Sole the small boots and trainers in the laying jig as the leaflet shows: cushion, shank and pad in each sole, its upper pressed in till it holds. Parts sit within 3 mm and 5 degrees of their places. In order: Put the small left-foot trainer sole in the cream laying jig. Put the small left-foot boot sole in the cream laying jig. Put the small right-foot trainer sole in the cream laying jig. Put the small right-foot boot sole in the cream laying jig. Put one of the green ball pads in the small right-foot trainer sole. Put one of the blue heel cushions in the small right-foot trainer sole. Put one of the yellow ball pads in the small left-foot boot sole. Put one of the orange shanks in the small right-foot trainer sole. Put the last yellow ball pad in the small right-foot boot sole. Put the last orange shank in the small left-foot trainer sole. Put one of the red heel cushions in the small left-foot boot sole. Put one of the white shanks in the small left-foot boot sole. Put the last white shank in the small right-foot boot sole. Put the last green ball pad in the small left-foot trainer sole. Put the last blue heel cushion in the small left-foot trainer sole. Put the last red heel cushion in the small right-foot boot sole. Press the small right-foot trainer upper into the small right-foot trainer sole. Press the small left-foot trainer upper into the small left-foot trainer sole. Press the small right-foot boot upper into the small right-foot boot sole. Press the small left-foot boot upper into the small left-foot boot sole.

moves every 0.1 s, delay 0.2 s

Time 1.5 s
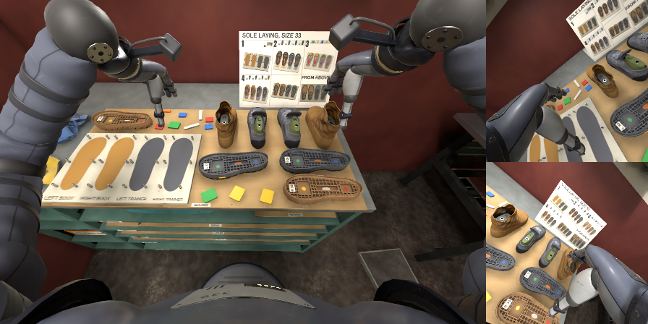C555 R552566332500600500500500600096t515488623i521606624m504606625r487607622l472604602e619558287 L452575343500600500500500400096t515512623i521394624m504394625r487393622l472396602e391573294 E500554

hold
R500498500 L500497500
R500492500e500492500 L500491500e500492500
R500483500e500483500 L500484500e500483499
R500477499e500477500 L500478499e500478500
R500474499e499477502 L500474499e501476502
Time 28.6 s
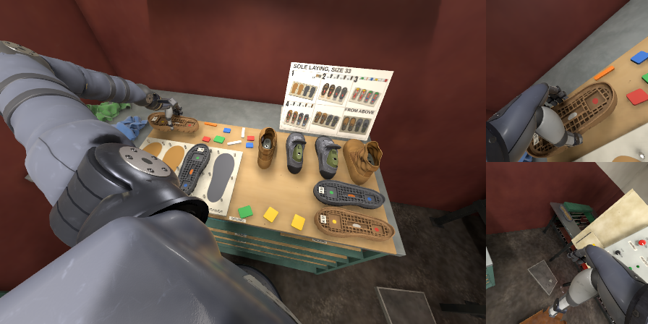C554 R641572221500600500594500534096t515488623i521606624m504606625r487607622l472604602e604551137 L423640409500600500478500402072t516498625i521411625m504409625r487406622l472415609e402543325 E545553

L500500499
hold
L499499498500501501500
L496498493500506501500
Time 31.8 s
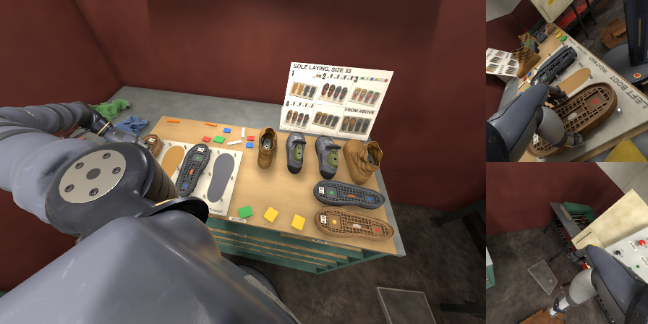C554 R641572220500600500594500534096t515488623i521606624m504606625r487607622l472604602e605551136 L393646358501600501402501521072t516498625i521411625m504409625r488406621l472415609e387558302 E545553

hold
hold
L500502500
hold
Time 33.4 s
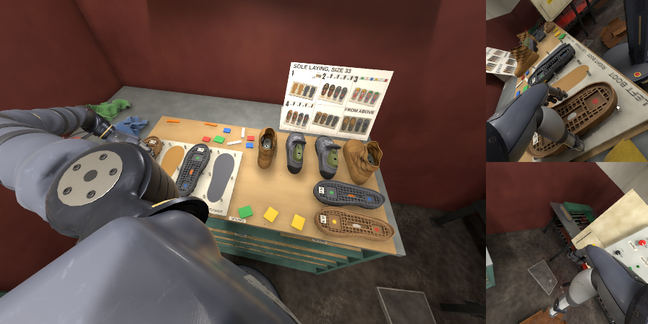C554 R641572221500600500594500534096t515488623i521606624m504606625r487607622l472604602e604551137 L393649358501600501402501521094t515508624i522399626m504399625r488398622l472400605e388560303 E545553

hold
hold
L499500499
hold
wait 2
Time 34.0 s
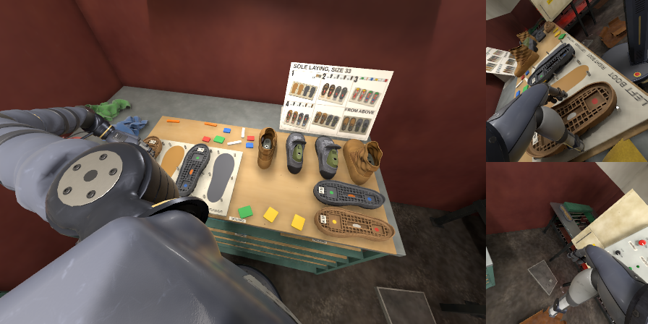C554 R641572221500600500594500534096t515488623i521606624m504606625r487607622l472604602e604551136 L393649358501600501402501521094t515508624i522399626m504399625r488398622l472398604e388560303 E545553

L500490500
L500480500
L501471499
L502464500500499500500
L506457500499498500500
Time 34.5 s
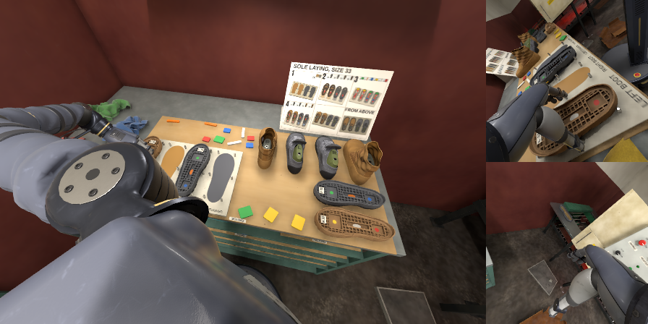C554 R641572220500600500594500534096t515488623i521606624m504606625r487607622l472604602e605551136 L393643358501600501402501521094t515508624i522399626m504399625r488398622l472398604e386557300 E545553

L512453501499497500500
L523456504500495500500
L534464507500493500500
L544476509500491500500
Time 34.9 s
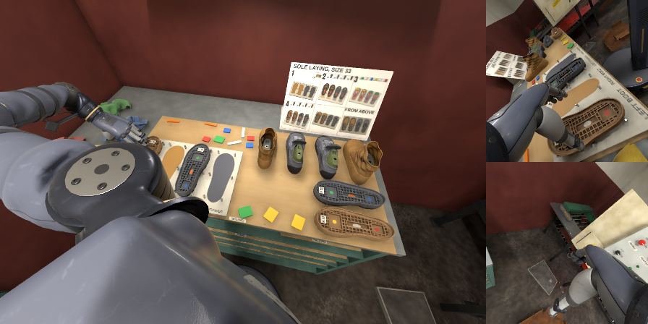C554 R641572221500600500594500534096t515488623i521606624m504606625r487607622l472604602e605551136 L396626358501600501402501519094t515508624i522399626m504399625r488398621l472398604e385550295 E545553

L550487510500490499500
L551494509500489499500
L551498509500489499500
L551500511500489499500
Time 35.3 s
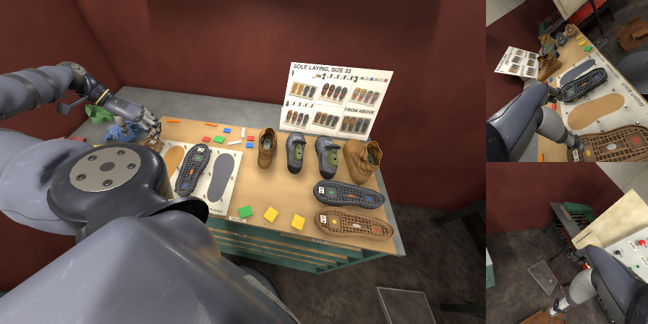C554 R641572221500600500594500534096t515488623i521606624m504606625r487607622l472604602e604551137 L414615362500600501400500506094t515508624i522399626m504399625r488398621l472398604e384546292 E545553

L551500512500489500500
L551500512500489500500
L552500511500489499500
L553500509501489499500
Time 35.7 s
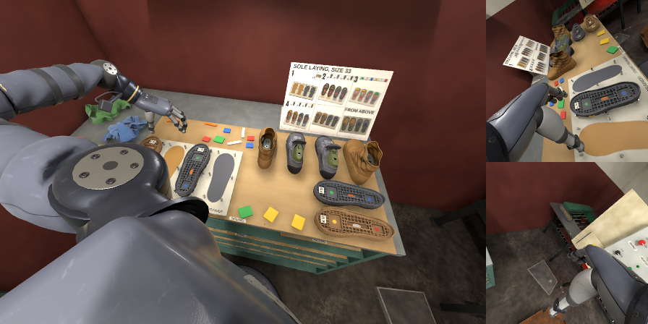C554 R641572221500600500594500534096t515488623i521606624m504606625r487607622l472604602e605551137 L437614366500600500401500489094t515508624i522399626m504399625r488398621l472398604e386544297 E545553

L552500507501488500500
L552500505500488500500
L553500504500489499500
L553500502501489499500
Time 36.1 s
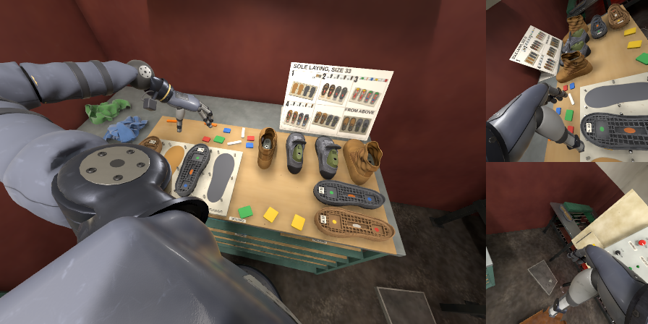C554 R641572221500600500594500534096t515488623i521606624m504606625r487607622l472604602e605551136 L460614370500600500404500472094t515508624i522399626m504399625r488398621l472398604e390542307 E545553

L552499501500488500500
L551498497500488500500
L551499494500488500500
L551501492500488500500
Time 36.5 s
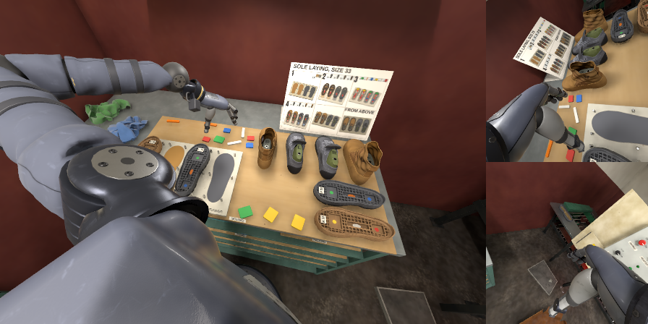C554 R641572220500600500594500534096t515488623i521606624m504606625r487607622l472604602e604551136 L483614371500600500410500456094t515508624i522399626m504399625r488398621l472398604e398544320 E545553

L552501490501488499500
L552501488501489499500
L551501487500489500500e545527531
L551500484500489500500
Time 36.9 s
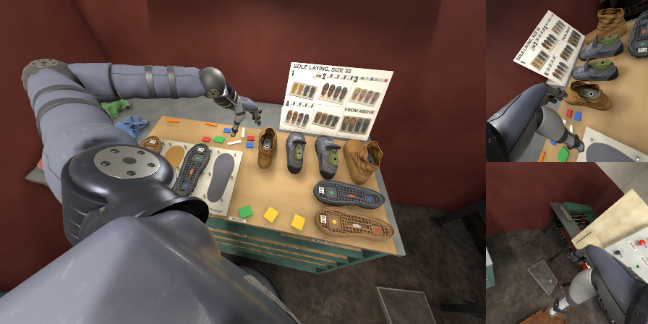C554 R641572220500600500594500534096t515488623i521606624m504606625r487607622l472604602e604551136 L506614368500600500420500440094t515508624i522399626m504399625r488398621l472398604e409555334 E545553

L550498482501489500500
L549499479500489500500
L548499478500489500500
L547499477500489500500
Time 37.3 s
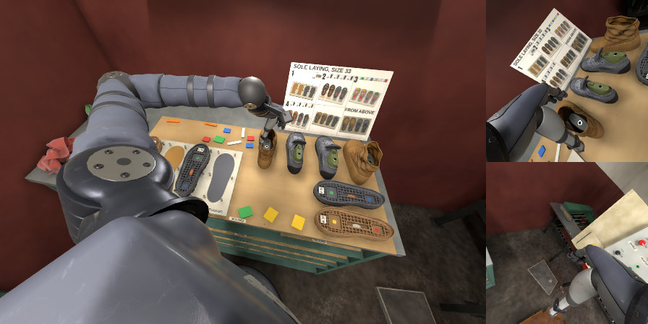C554 R641572220500600500594500534096t515488623i521606624m504606625r487607622l472604602e604551136 L532614359500600500432500426094t515508624i522399626m504399625r488398621l472398604e437570348 E545553

L546499475500490500500e563513506
L546500474500490500500e564509501
L546500474500490500500
L546500473500490500500
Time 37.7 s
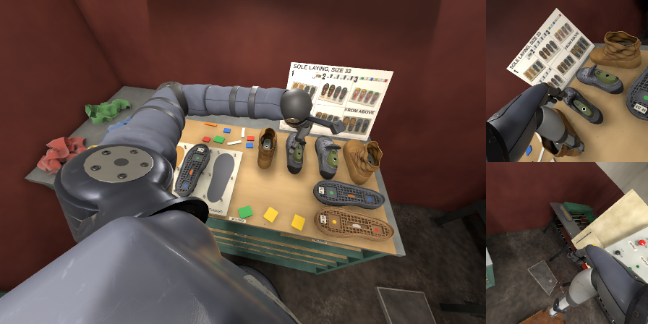C554 R641572221500600500594500534096t515488623i521606624m504606625r487607622l472604602e604551136 L553614349500600500446500416094t515508624i522399626m504399625r488398621l472398604e465576351 E545553

L546500472501490500500
L547500472501490500500
L547501474500490500500e557499477
L546503475500490500500e554497473
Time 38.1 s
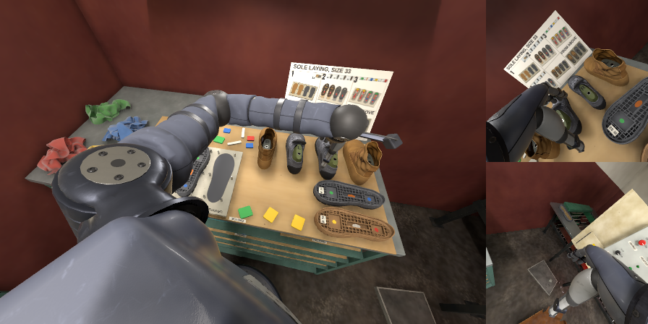C554 R641572220500600500594500534096t515488623i521606624m504606625r487607622l472604602e604551136 L571614338500600500458500409094t515508624i522399626m504399625r488398621l472398604e487579347 E545553

L544507476500491499500e550499469
L539519479500492499500
L532531483500493499500
L520541488500495500500
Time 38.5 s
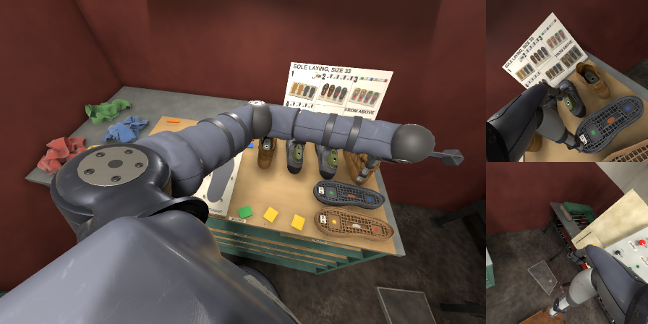C554 R641572221500600500594500534096t515488623i521606624m504606625r487607622l472604602e604551136 L592616327500600500472500404094t515508624i522399626m504399625r488398621l472398604e511579335 E545553

L510544493
L504537498
L501525501500500499500
L500512501
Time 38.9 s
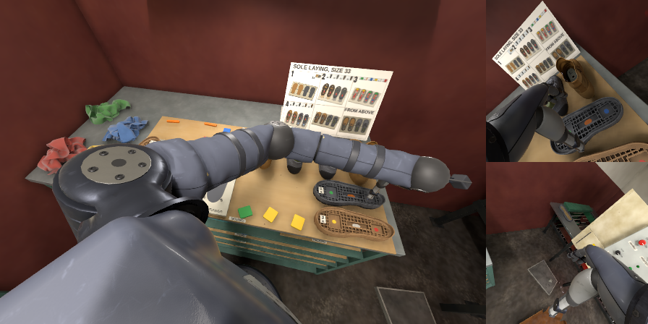C554 R641572221500600500594500534096t515488623i521606624m504606625r487607622l472604602e604551137 L602632321499600500480499402094t515508624i522399626m504399625r488398621l472398604e520585323 E545553

L499504500
hold
hold
hold
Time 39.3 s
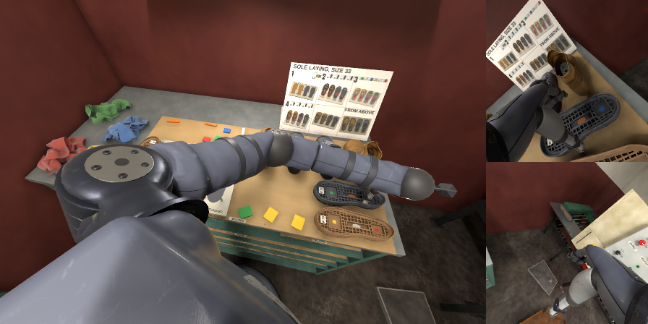C554 R641572221500600500594500534096t515488623i521606624m504606625r487607622l472604602e604551136 L602639321500600500480500402094t515508624i522399626m504399625r488398621l472398604e520589322 E545553

hold
hold
L500499501
Le501496502
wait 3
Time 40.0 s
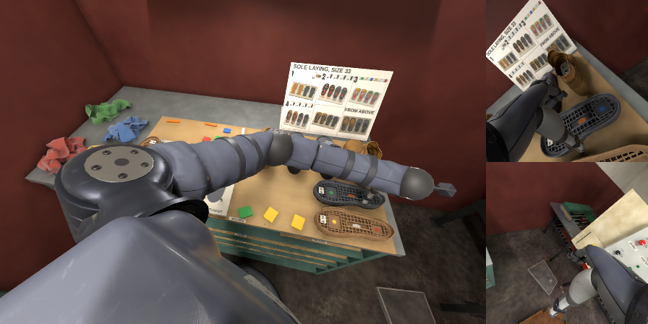C554 R641572220500600500594500534096t515488623i521606624m504606625r487607622l472604602e604551136 L602639322500600500480500402094t515508624i522399626m504399625r488398621l472398604e520588322 E545553

L500508499
L500515499
L500520499
L500521500
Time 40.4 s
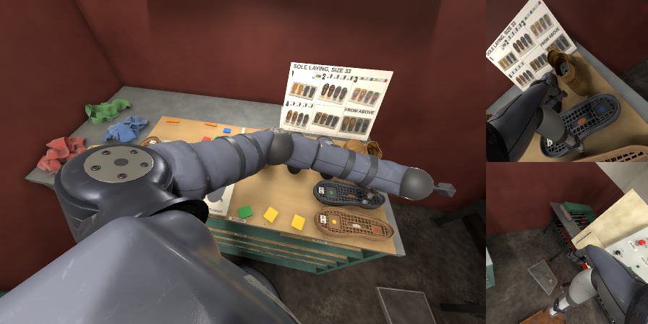C554 R641572221500600500594500534096t515488623i521606624m504606625r487607622l472604602e604551136 L602641321500600500480499402094t515508624i522399626m504399625r488398621l472398604e520589321 E545553

L499520500
L499516500
L499509501
hold
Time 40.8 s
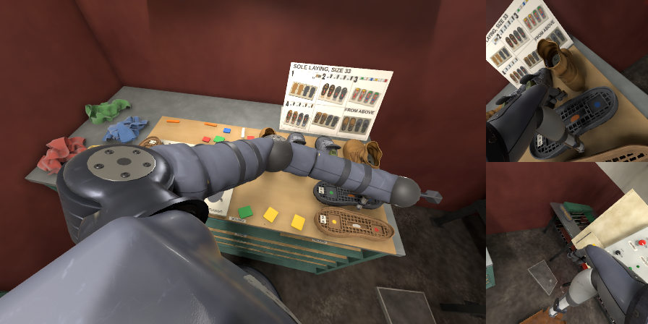C554 R641572221500600500594500534096t515488623i521606624m504606625r487607622l472604602e604551136 L602650321500600500480500402094t515508624i522399626m504399625r488398621l472398604e519593319 E545553

L500500500
L500500500t500496500i499501500m500504500r500504500l500503502
Lt500495500i499502500m500505500r500505500
Lt500495500i500503500m500505500r500505500l500503502
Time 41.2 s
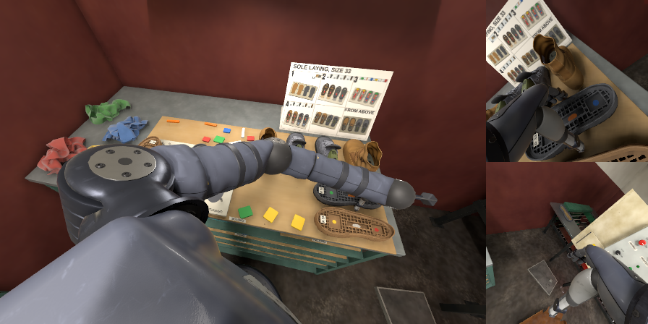C554 R641572221500600500594500534096t515488623i521606624m504606625r487607622l472604602e604551136 L602652321500600500480500402094t515508624i521399626m504399625r488398621l472399604e519593319 E545553

Lt500496500i500503499m500505500r500505500l500502501
Lt500495500i500503499m500505500r500505500l501503501
Lt500495500i500503500m500505500r500500501l500505502
Lt500496500i500505500m500505500r500499500l500505502
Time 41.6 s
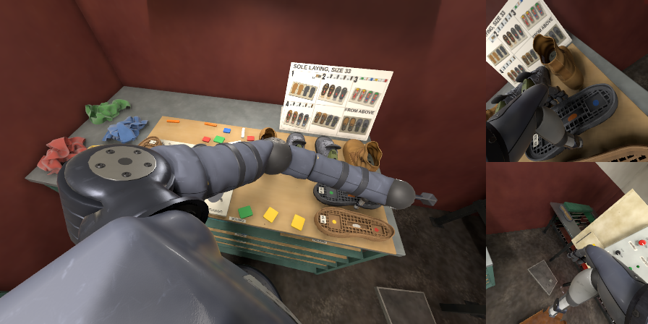C554 R641572221500600500594500534096t515488623i521606624m504606625r487607622l472604602e604551136 L602652321500600500480500402082t515501624i521404626m504405625r488404621l472403606e519593319 E545553

Lt500501500i500505500m499500500l500506501
Li500504500r500499500l500505500
Li500505500l500503500
L500498500t500491501i500504501m500502500r500501500l499496499
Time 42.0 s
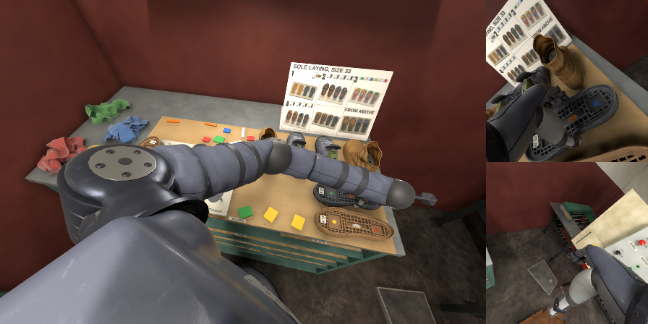C554 R641572221500600500594500534096t515488623i521606624m504606625r487607622l472604602e604551136 L602652322500600500480500402077t515500624i521409625m504407625r488404622l473415610e519593319 E545553

L500493500t501477500i500510501m501506500r500502500
L500487500t502464496i500517499m501510499r500504500
L500480500t502463495i500521499m500511499r500505500
L500476500i499522499m500513499r500505500e502488507
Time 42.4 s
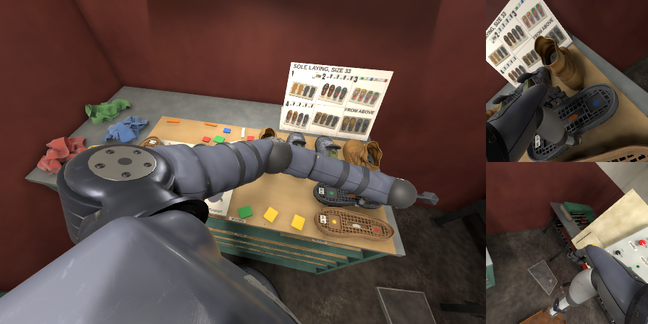C554 R641572220500600500594500534096t515488623i521606624m504606625r487607622l472604602e604551136 L602650321500600500480500402073t515497625i521410626m504407625r488404622l473412610e519593319 E545553

L500478501t501465495i499523499r500505500
L500483501r500505500l500501500
L500491500
hold
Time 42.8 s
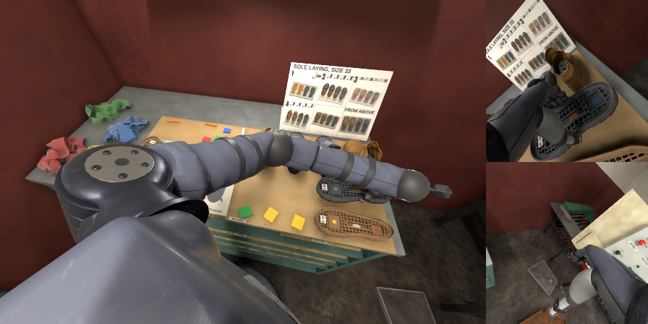C554 R641572221500600500594500534096t515488623i521606624m504606625r487607622l472604602e604551136 L602641322500600500480500402072t516496625i521410626m504407625r487406621l472412609e520589322 E545553

Lr501505501
hold
L499498500
L499489500
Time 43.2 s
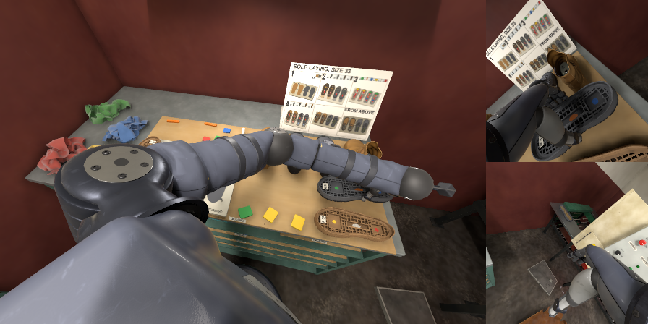C554 R641572220500600500594500534096t515488623i521606624m504606625r487607622l472604602e604551136 L602639322500600500480500402072t516496625i521410626m504408626r488407622l473416611e520588322 E545553

L499477500
L499463500
L498453503500501500500e502477511
L493450511500504501500t500464495r500503500
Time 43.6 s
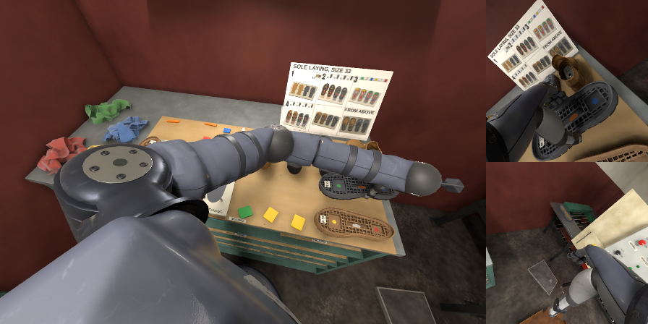C554 R641572220500600500594500534096t515488623i521606624m504606625r487607622l472604602e604551136 L602630322500600500480500402072t516496625i521410626m504408626r488408622l473416611e520584324 E545553

L486454520500506501500
L478465531500510501500
L473478539500513501500
L470489543500514501500e456492532
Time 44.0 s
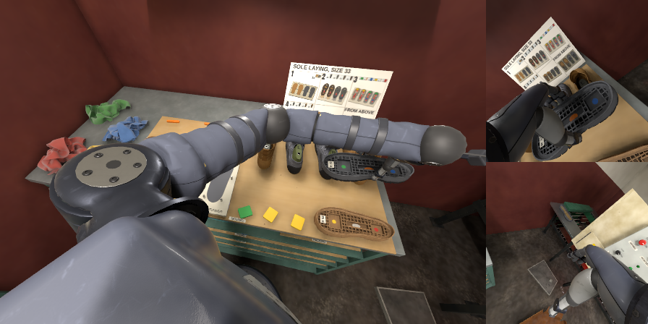C554 R641573221500600500594500534096t515488623i521606624m504606625r487607622l472604602e604551137 L596610330499600500470500405072t516496625i521410626m504408626r488407622l473416611e514575334 E545553

L469496543501515501500
L465499541501515501500
L460500537500516502500
L456500533500517501500
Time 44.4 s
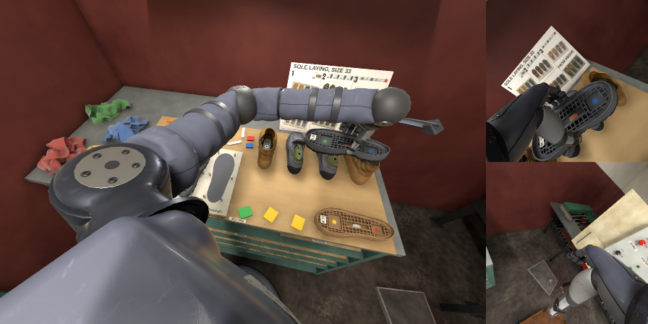C554 R641572220500600500594500534096t515488623i521606624m504606625r487607622l472604602e604551136 L582608349498600501450500414072t516496625i521410626m504408626r488407622l473416611e493574346 E545553

L454500528501517501500e439495513
L452500524501516501500t499464495r501504500e439492508
L450500521501516501500e438491503
L448500518501517501500
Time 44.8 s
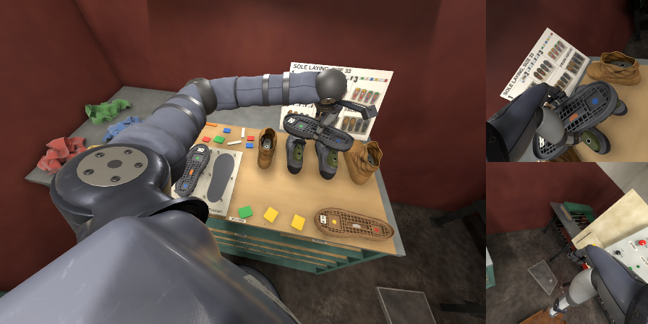C554 R641572220500600500594500534096t515488623i521606624m504606625r487607622l472604602e604551136 L565608361497600503431500428072t516496625i521410626m504408626r488408622l473416611e473573352 E545553

L447500515501518501500
L446499513501518501500
L445500510501518501500
L445499505501518501500
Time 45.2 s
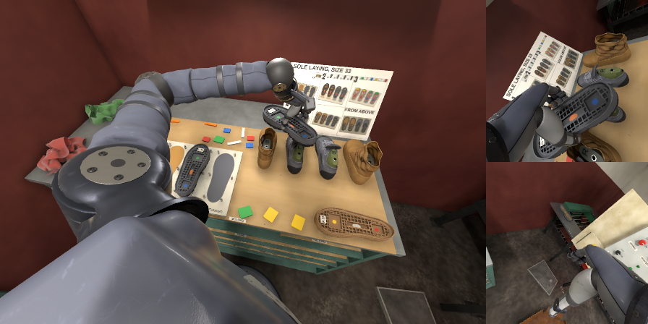C554 R641572220500600500594500534096t515488623i521606624m504606625r487607622l472604602e604551136 L541608369497600506414500449072t514496625i521410626m504407626r488408622l473416611e445568351 E545553

L446499501501518501500
L447499494501518501500t502465495r500504500
L448499486501518501500
L452500476501517501500
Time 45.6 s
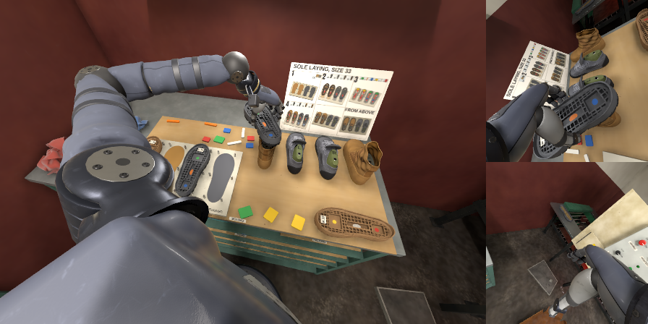C554 R641572220500600500594500534096t515488623i521606624m504606625r487607622l472604602e604551136 L517608371498600509403500474072t514495625i521410626m504407626r488409621l473415610e421561342 E545553

L456501468500515501500
L459502464500514501500
L460503463500514501500e473477462
L463512464500513501500t503464495r500503500e476482463
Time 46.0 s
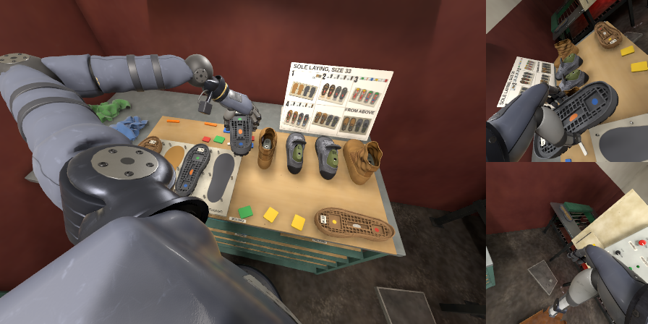C554 R641572220500600500594500534096t515488623i521606624m504606625r487607622l472604602e605551136 L496608359500599511400500499072t514496625i521410626m504407626r488410621l473415610e403549327 E545553

L468523466500512500500
L474536473500509500500
L481545482500506500500
L490548490500504501500
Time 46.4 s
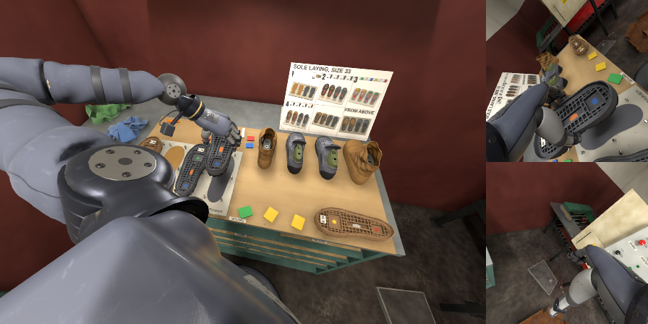C554 R641572221500600500594500534096t515488623i521606624m504606625r487607622l472604602e604551137 L481616345502599512401500517072t515496625i521410626m504407626r488411621l473415610e393540312 E545553

L497546495
L500536498
L501524499
L500512499
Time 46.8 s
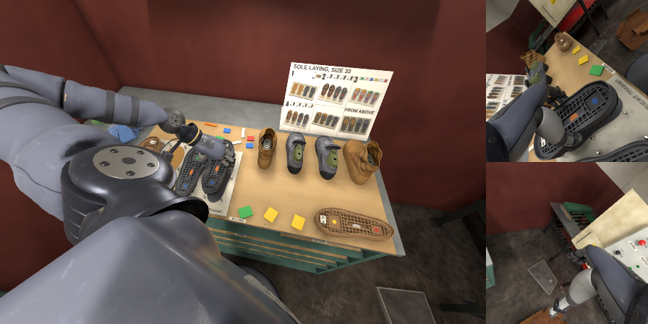C554 R641572220500600500594500534096t515488623i521606624m504606625r487607622l472604602e604551136 L477638340502599512402499522072t516496625i521410626m504407626r488411621l473415610e395543316 E545553

L500503499
hold
hold
L500505499503500499500
